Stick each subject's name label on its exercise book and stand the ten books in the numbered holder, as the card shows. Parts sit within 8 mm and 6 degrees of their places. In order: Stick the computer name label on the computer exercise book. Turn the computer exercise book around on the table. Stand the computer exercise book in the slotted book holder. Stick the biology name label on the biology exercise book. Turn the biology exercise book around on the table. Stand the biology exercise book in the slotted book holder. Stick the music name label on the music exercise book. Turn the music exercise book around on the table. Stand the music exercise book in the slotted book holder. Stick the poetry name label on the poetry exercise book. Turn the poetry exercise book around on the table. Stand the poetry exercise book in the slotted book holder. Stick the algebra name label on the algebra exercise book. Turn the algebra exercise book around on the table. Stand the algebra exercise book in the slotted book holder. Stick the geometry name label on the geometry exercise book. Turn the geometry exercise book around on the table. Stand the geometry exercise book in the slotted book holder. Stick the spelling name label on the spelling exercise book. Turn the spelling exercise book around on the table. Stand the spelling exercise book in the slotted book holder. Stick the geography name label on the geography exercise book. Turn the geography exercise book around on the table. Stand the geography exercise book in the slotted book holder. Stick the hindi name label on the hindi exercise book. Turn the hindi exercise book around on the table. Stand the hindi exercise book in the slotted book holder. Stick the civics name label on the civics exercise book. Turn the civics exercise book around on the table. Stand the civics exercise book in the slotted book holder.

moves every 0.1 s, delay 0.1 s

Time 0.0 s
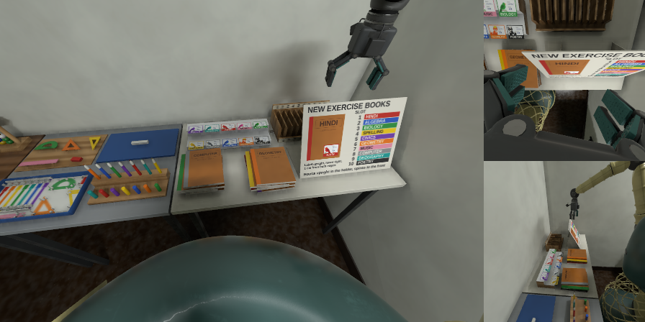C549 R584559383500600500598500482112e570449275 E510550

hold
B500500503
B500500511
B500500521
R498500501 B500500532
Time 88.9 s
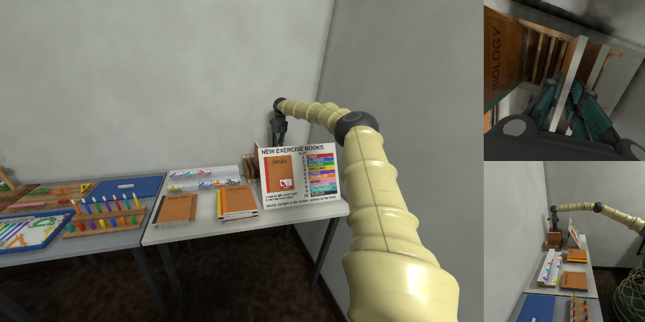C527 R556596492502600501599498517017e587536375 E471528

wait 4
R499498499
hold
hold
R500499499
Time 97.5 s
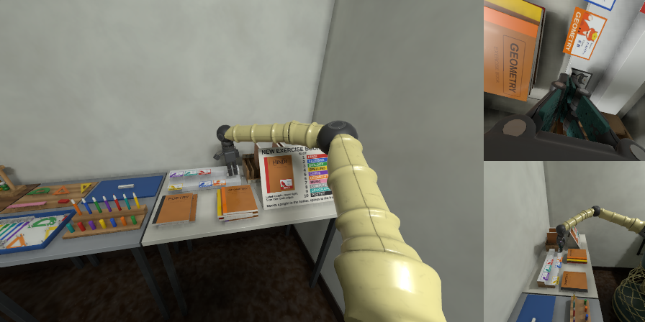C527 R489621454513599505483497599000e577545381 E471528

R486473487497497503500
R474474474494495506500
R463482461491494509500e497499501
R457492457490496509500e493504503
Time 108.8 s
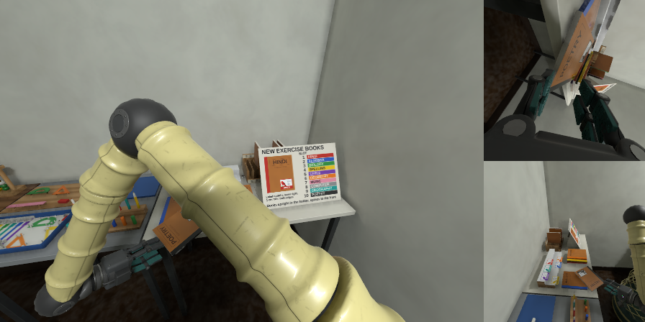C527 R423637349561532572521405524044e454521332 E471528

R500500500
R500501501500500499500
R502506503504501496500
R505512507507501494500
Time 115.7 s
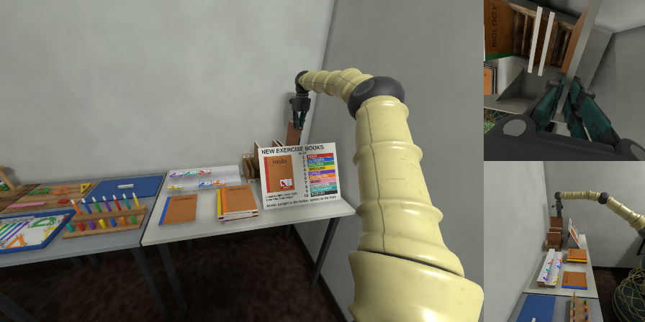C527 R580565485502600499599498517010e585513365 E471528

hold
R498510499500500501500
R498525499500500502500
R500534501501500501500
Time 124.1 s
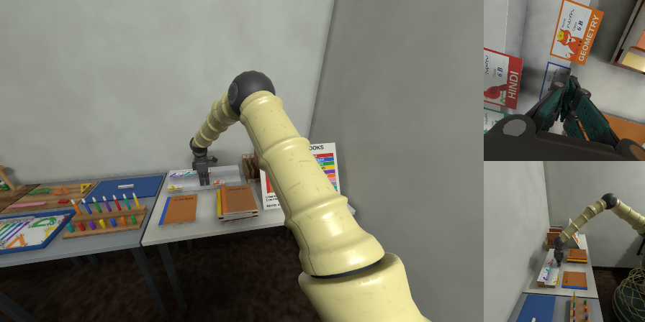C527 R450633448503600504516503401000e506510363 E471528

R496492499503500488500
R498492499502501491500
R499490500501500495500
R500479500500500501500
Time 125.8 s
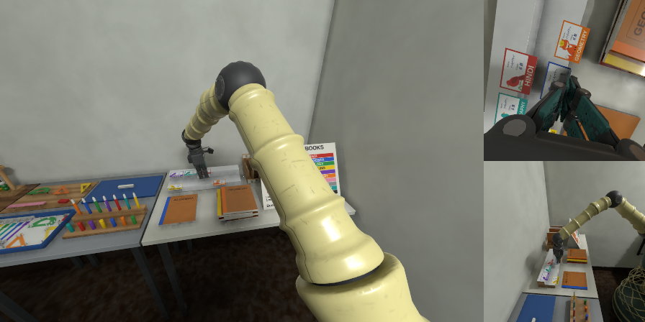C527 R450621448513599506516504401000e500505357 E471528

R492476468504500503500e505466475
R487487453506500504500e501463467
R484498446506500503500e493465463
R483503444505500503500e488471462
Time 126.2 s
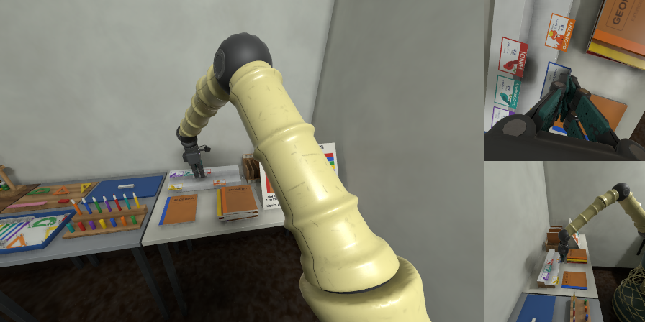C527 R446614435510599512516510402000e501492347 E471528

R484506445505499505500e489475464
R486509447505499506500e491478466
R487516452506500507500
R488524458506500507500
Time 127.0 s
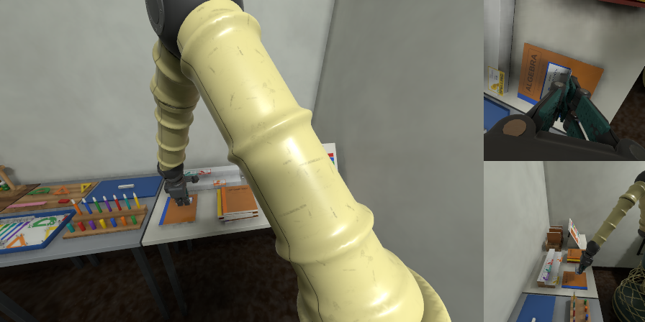C527 R436627399496595530515530406000e486480321 E471528

hold
hold
hold
hold
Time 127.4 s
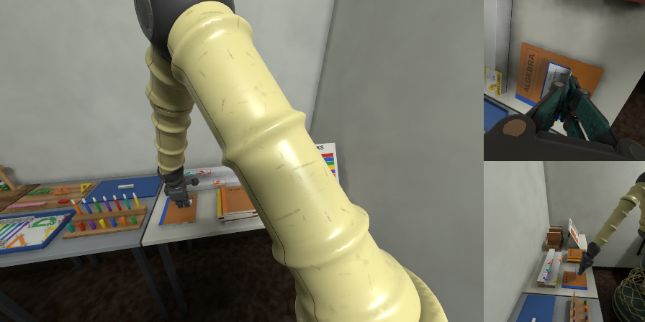C527 R436628399496595531515531406000e484480320 E471528

R499500500
hold
hold
hold
R500506497502500501500
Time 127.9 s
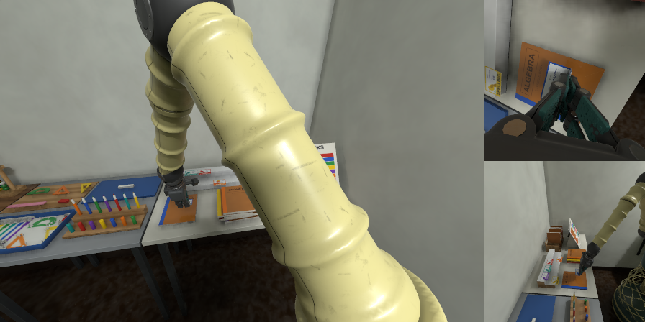C527 R436628399496595531515531406000e484480320 E471528

R500512495503500501500
R500513492499500500500
R501511490493500498500
R502511492487500498500
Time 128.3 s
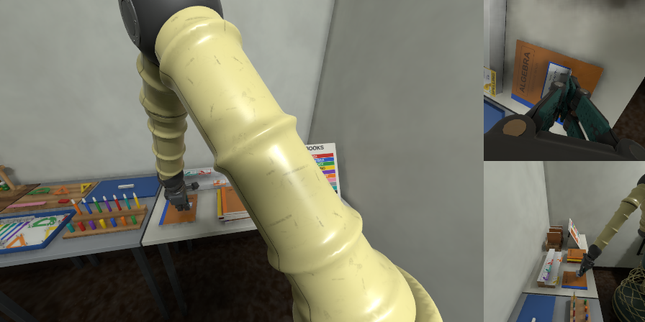C527 R436632397495595532514532406000e481482319 E471528

R501511494483500497500e534512547
R500510497482500497500
R501510498484500498500
R500509499488500499500
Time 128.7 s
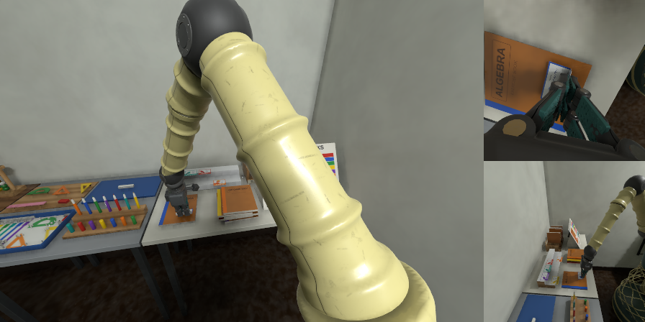C527 R436637394499599510515510402000e492487335 E471528

R500508500491500499500
R500506500495500499500
R500507500498500500508
hold
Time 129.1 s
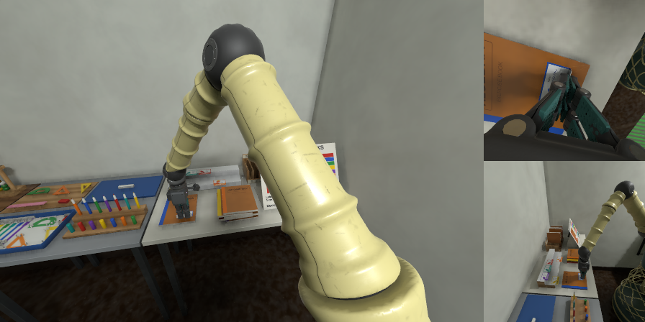C527 R436639394501600496515496401000e497492344 E471528

hold
hold
hold
hold
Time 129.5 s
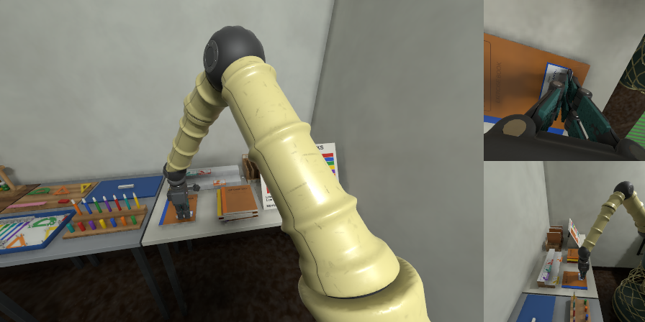C527 R436640394501600496515496401003e497493345 E471528

hold
hold
hold
hold
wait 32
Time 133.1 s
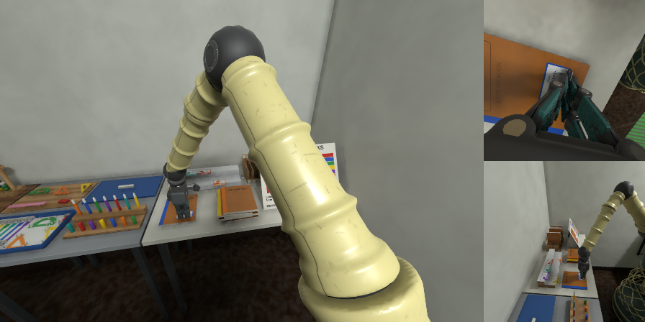C527 R436640394501600496515496401003e497493345 E471528

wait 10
R500500500
R500494500500500500540
R501487502502500500540
R501483504504500500540
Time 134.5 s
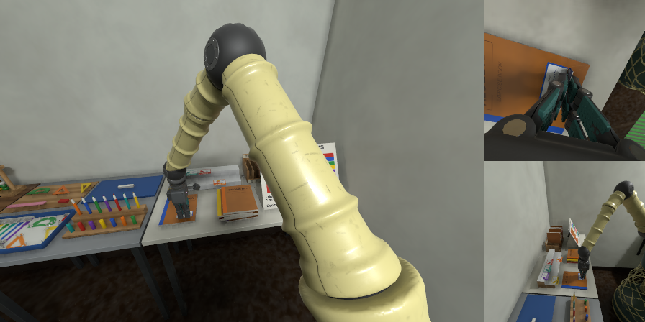C527 R436638394501600496515496401010e498492344 E471528

R498489510503500500540e502496497
R495497517502500500540
R495505521500500500540
R496508521500500500536
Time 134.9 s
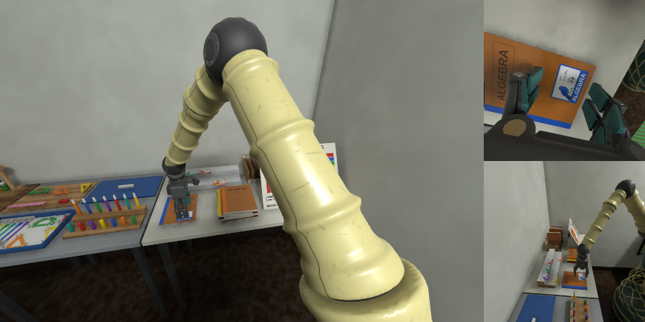C527 R435635399501600500515500401088e498490343 E471528

R498514516
R499517511
R499518506
R499515502
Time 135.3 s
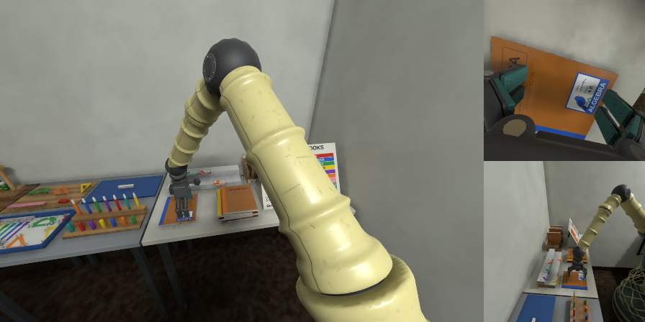C527 R434641406501600500515499401112e496497348 E471528

R500512500e499507505
R500507499
R503506498500495500500
R506505496500488500500
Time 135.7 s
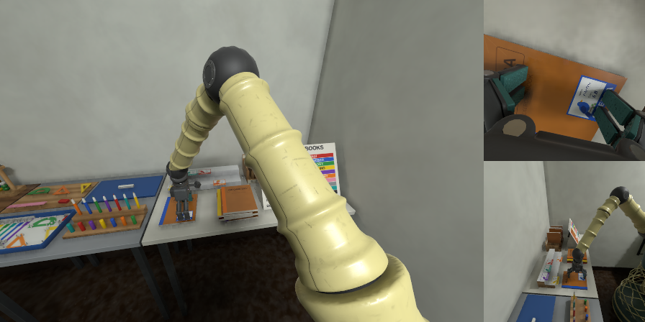C527 R434644406500600500516500401112e495500350 E471528

R510505493500481500500
R512505491500475500500
R512505490500470500500e521500511
R510504491500468499500e524502513
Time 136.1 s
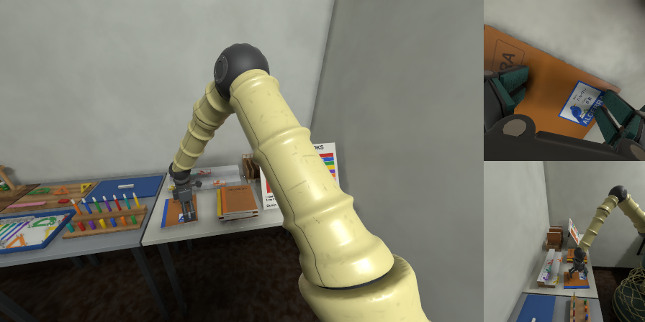C527 R438644404500600500545500411112e501498352 E471528

R509505491500466499500e523504513
R507505491499466500500e521506513
R505505492499466500500e519507513
R503505494500466499500e518509513
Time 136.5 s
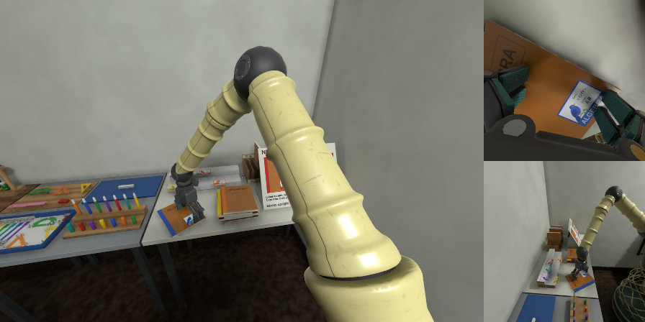C527 R441644400500600500582500443112e511499357 E471528

R501505494500465499500e516510513
R499505494499465499500e515511513
R498505494499466500500e513512512
R496505495500466500500e512513512
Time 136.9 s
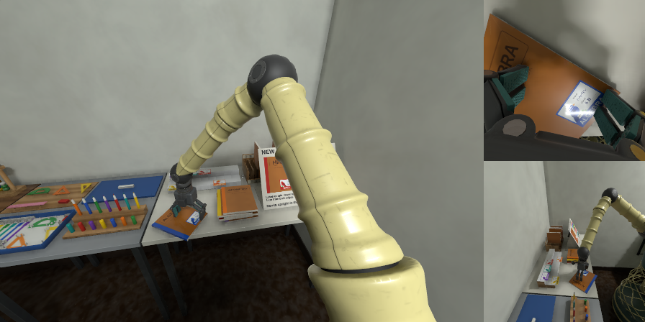C527 R441644398500600500600500490112e518502362 E471528

R495505495500466500500e511514512
R493505495500466500500e509515512
R492506494500466500500e507516512
R491506494500466500500e506516512
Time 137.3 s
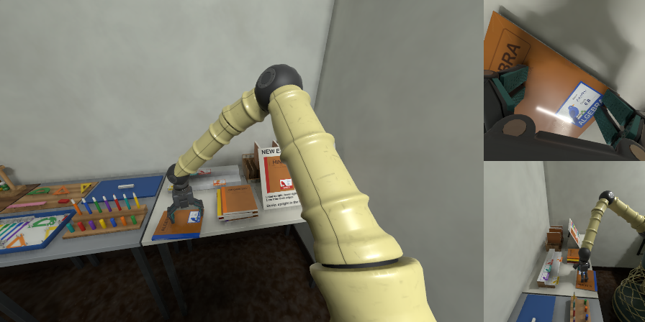C527 R438644396500600500592500540112e524507366 E471528

R489506494500466500500e504517511
R488506494500466500500e502517510
R487506493499466500500e500516509
R487506492499466500500e499516509
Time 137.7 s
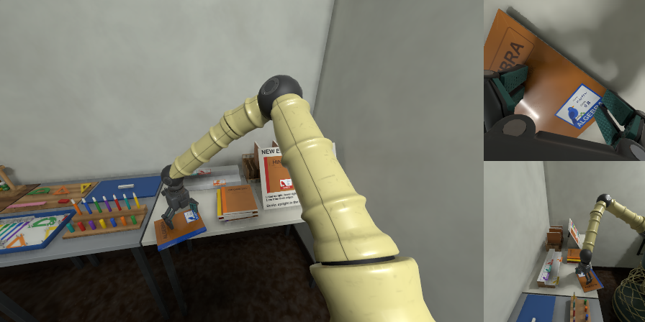C527 R433644393500600501561499579112e526512370 E471528

R486505491500465500500e499516509
R486505491500465500500e499517509
R486505491499466500500
R487505490500466500500
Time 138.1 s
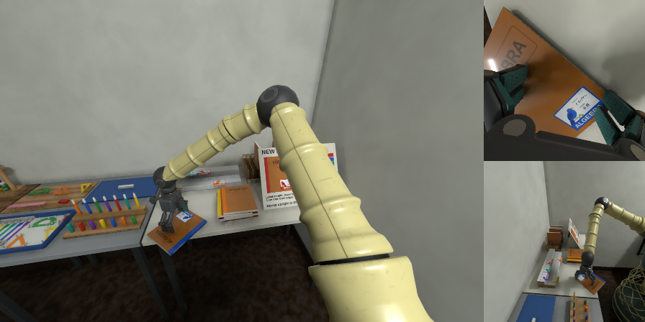C527 R427644390500600500515500599112e525518373 E471528

R486505489500466500500
R486505489500467500500e496515506
R488505491500470500500e497515506
R489505493500475500500e495513505
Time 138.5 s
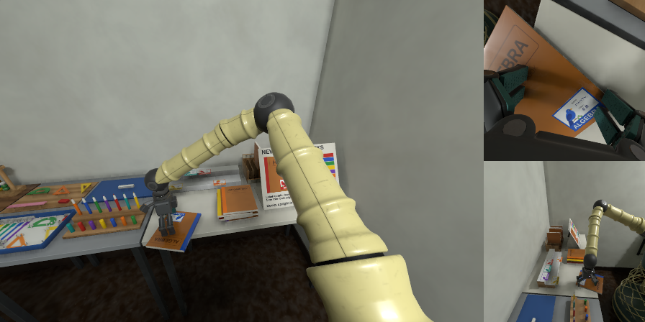C527 R421644385500600500466500594112e524523375 E471528

R488505494500483500500e492510503
R487505495500490500500e490507501
R492505496e492504500
R496505498500498500500e496502500
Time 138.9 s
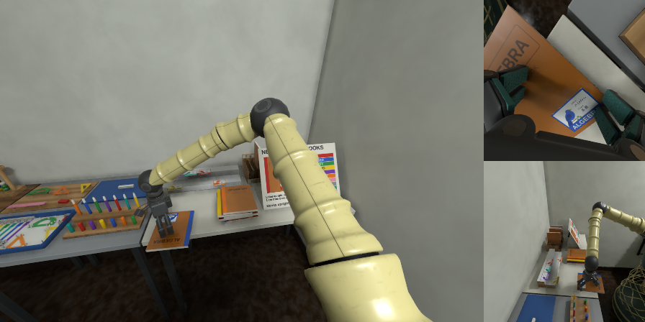C527 R416644383500600500447500585112e521527376 E471528

hold
hold
R499491498501500501500
R501476497504499502490
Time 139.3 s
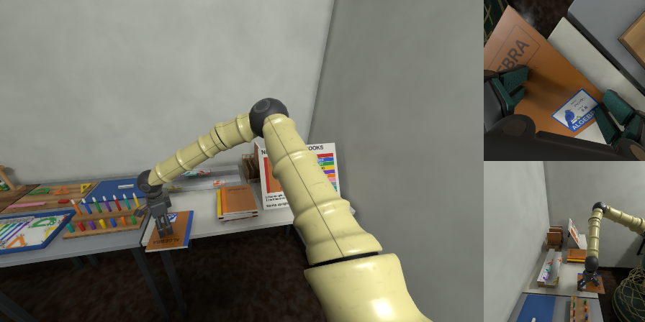C527 R416644383500600500446500584112e520527376 E471528

R507467495512497505482e514463485
R512468491520495508473e516451477
R513477488524494510500e509448471
R511485485524495511486e499452468
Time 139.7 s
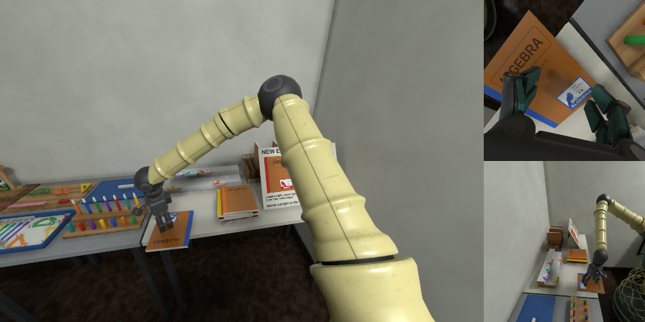C527 R420631380490597522443477579080e525512370 E471528

R508491484522496512500e488456465
R507493484521497512500e481464466
R508495478521502511487e479482479
R509497469521509511500e471498489
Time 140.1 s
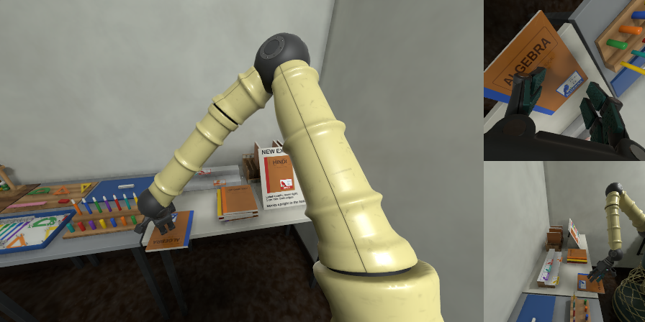C527 R424627373473582551446443562066e522494356 E471528

R509499460519516512486e454506489
R510501452517523512500e436510483
R509506451517526512500e421518477
R508514459518523512500e415530475
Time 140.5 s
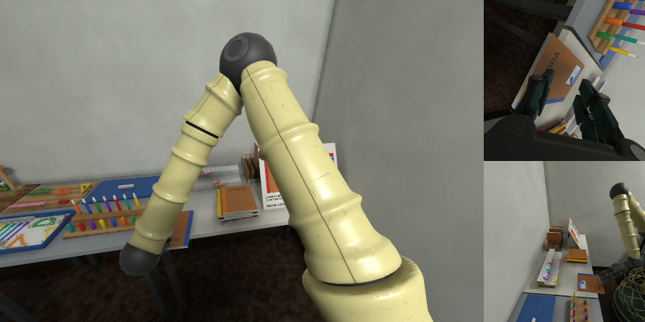C527 R428627355478560577474420554044e504494350 E471528

R506520471518517510492e421537476
R504522485517510507500e436537480
R501518495513505504500
R500510499507502501500
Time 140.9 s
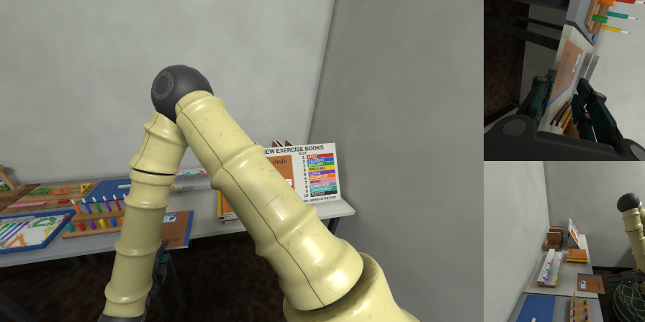C527 R431635345488536593495407536036e472507340 E471528

hold
hold
hold
R500508506505500501500
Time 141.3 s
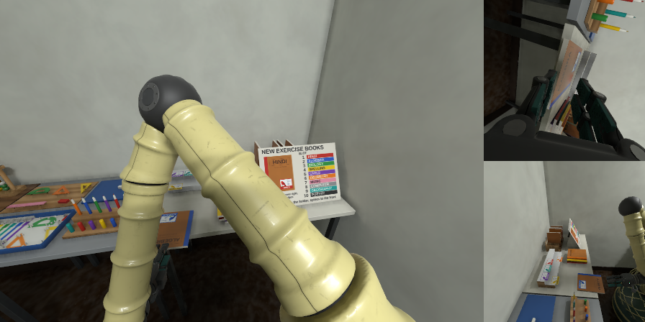C527 R430636345489532594496405532036e466512338 E471528

R500514512510500501500
R498514518509500501500
R498510523505500501500e494514504
R499507523502500500500
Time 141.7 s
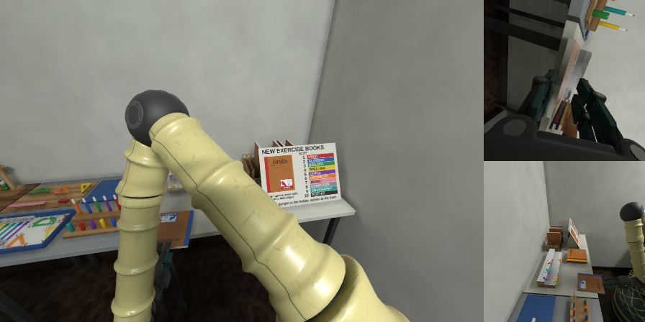C527 R430641351489522597498402522036e460518336 E471528

R498505519501500500464
R498500509
R499496501
R500492499
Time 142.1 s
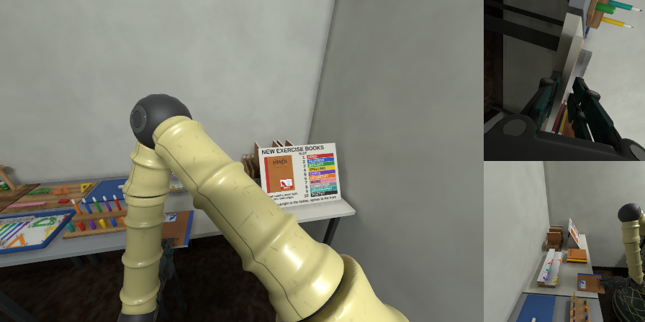C527 R429643357489520597498402520013e461520338 E471528

R500492499
R500494499
hold
hold
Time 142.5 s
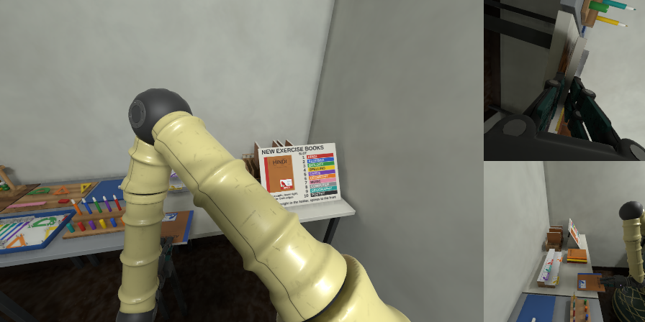C527 R429640357489519598498402519011e461517337 E471528

hold
R501485501497501501500e516484505
R503468505496503502500e530469506
R508457514494508507500e546460511
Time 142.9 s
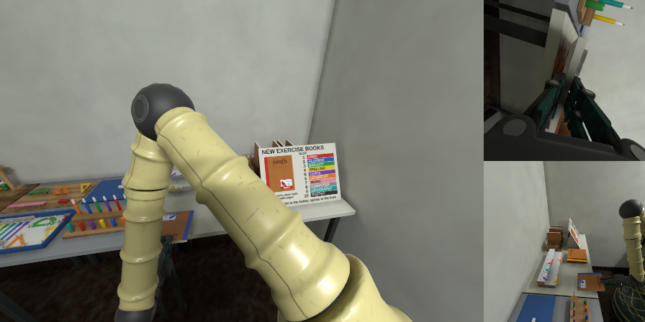C527 R430636357490521597498402521010e463515337 E471528

R513452524494512511500e555462515
R516453531494516514500e560467518
R519456535494518516500e561474519
R521458537493517515500e565478518
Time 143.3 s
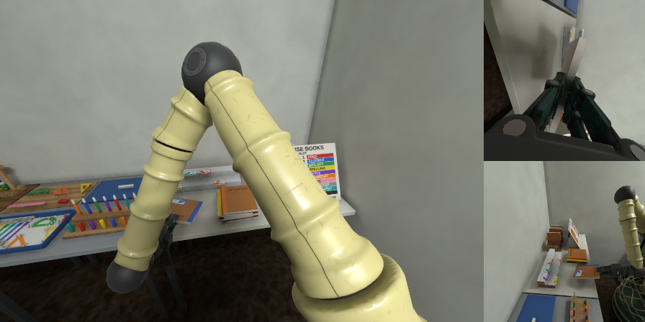C527 R435616368505531595521407530010e487498344 E471528

R523460538492515514500e569480516
R525462537492513513500e571485513
R525463537491512512500e571489511
R525464537490511512500e570493509
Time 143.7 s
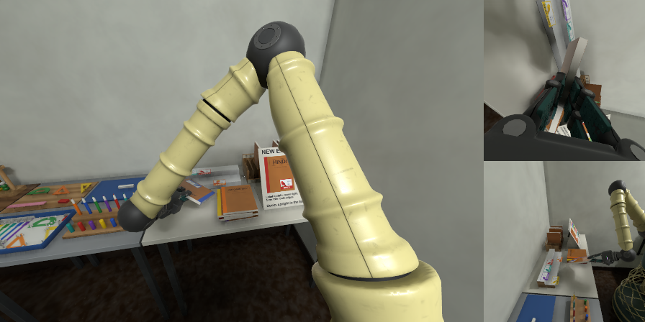C527 R446599384517546587546418534010e517490351 E471528

R525464538490510511500e567497507
R526465537490510510500e563501505
R526464537489510510500
R526464537488510510500
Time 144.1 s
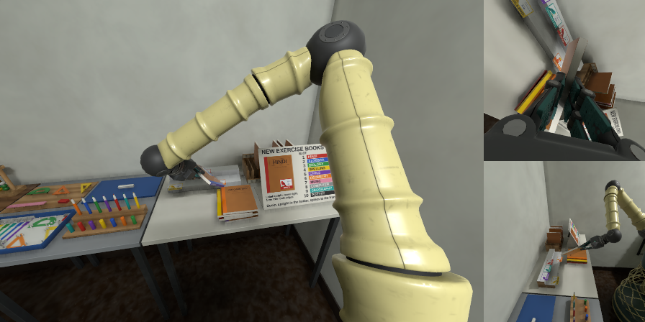C527 R457584401521564574565434538010e547489354 E471528

R527465536488510509500e547510503
R528466536489510508500e541512504
R528467536489510508500e533511502
R528466536489510507500e526510502
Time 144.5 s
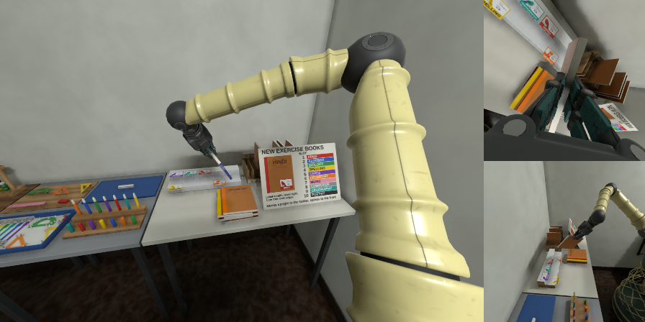C527 R470569417521580556579452539010e569493355 E471528

R528465537489510507500e519510502
R528466538490510507500e513509503
R528468538491509506500e508508504
R530468538491509505500e504507505
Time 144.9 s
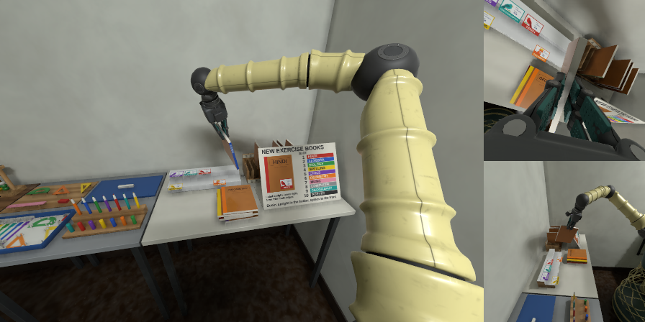C527 R482554433518591537589469533010e578498356 E471528

R532468538492509505500e502507505
R533470537493508506500
R533471535495507506500
R533472535497505506500
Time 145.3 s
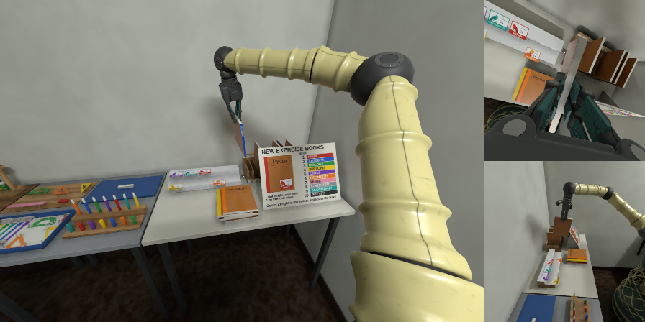C527 R497541450513597522595481525010e580501359 E471528

R534473535498504506500e499508507
R535477536498504506500e495510511
R534485538498504506500
R528500538497503505500
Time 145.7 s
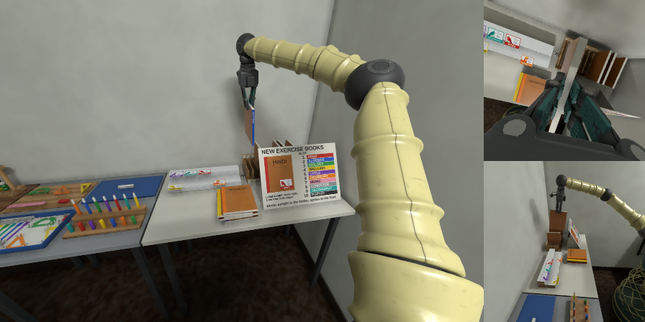C527 R512531465504599516598492519010e579504361 E471528

R520516536495502503500
R509529528495501501500
R501536517496501499500
R498536508497501498500e493518513
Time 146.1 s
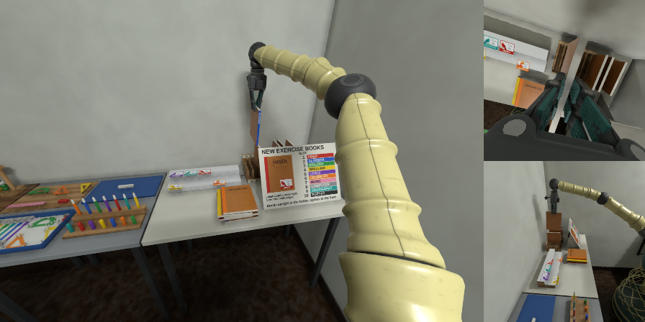C527 R520540479500600509599499517010e571511368 E471528

R497533505497500499500e496519513
R498535506497500499500
R500536507497500500500
R499533505498500500500
